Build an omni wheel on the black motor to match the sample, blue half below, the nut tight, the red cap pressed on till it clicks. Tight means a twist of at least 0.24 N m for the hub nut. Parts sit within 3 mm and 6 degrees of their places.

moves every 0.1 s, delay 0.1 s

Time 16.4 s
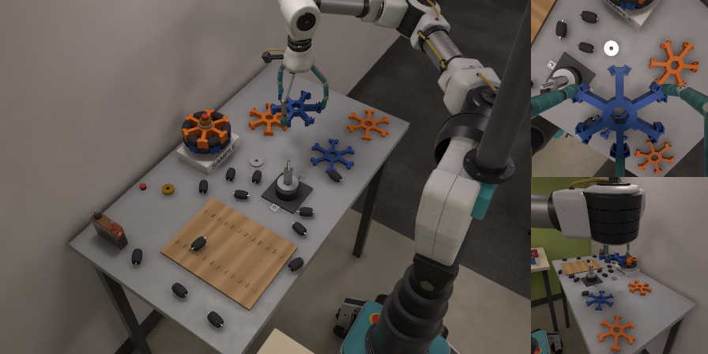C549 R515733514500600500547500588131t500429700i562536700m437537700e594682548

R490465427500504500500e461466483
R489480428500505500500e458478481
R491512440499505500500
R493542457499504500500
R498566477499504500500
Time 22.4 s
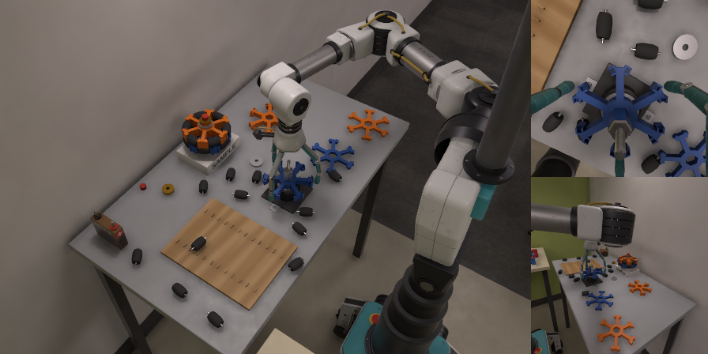C549 R510769480500600500557500582148t500420699i569540700m430541700e574692541

R501486498
R501481498
R500480498
R500485499
R500491499
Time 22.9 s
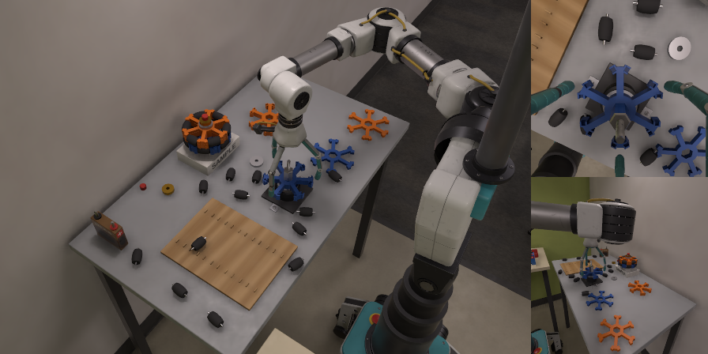C549 R510763480500600500557500582148t500420699i569540700m430541700e574689541

hold
hold
hold
R500485498500501500500t500504500i498499500m502498500
R497471497500502499500t500509500i493496500m507496500
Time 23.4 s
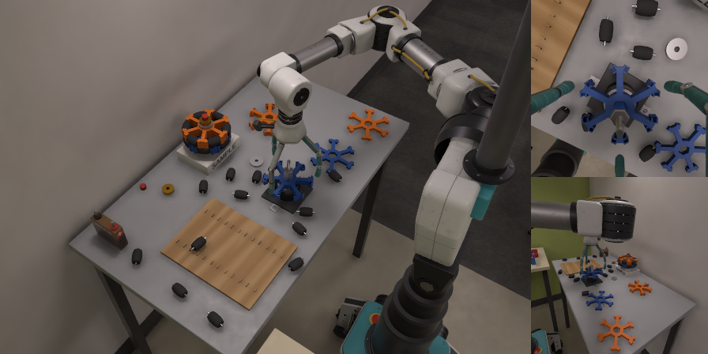C549 R510761480500600500557500582148t500420699i569540700m430541700e574688541

R486458493500503498500t500513500i490494500m510494500
R473457488500503496500t500513500i490494500m510494500
R455474485500503495500t500513500i490494500m510494500e457485475
R443496487500504495500t500513500i490494500m510494500e451495469
R444516506500504495500t500513500i490494500m510494500e462506475
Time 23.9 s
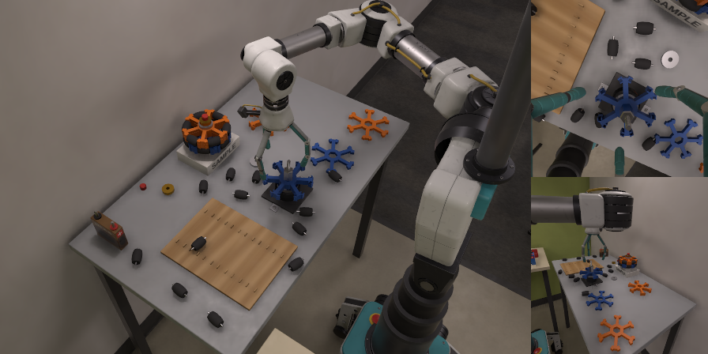C549 R501748477505600499560498580112t500440699i555532700m445532700e566682537

R453526527500505496500t500513500i490494500m510494500e478513485
R469534546499504496500t500512500i490494500m510494500e495518497
R482540551499504497500t500511500i490494500m510494500
R493545539500503497500t500505500i490494500m510494500
R500545522500503498500t500503500i496498500m504498500
